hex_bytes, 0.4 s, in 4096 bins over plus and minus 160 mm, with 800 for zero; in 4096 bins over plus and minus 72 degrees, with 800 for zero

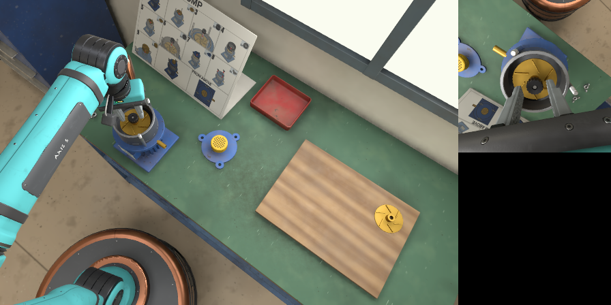R -241 734 395, 0 100 0, -98 0 -19, 38. Camera 922, 2 93 37, 100 -2 0

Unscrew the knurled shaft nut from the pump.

80580584D800800800A6C
